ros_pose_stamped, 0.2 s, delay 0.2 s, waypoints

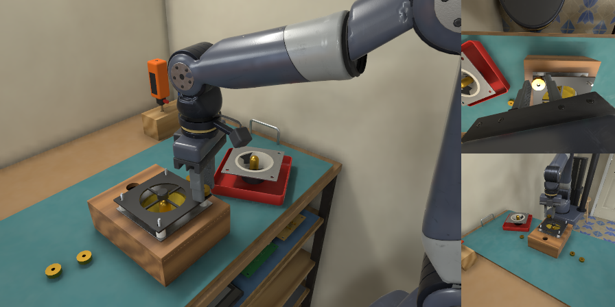R 465 119 125, 0 0 -100, -43 90 0, 31. Camera 67 421 511, 62 -58 -53, -68 -73 0
pose: {position: {x: 0.4651, y: 0.1187, z: 0.1246}, orientation: {x: 0.218, y: -0.976, z: -0.001, w: 0.002}}
gripper: {position: 0.0315}

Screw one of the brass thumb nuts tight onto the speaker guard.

pose: {position: {x: 0.4652, y: 0.1184, z: 0.1246}, orientation: {x: 0.448, y: -0.894, z: 0.000, w: 0.002}}
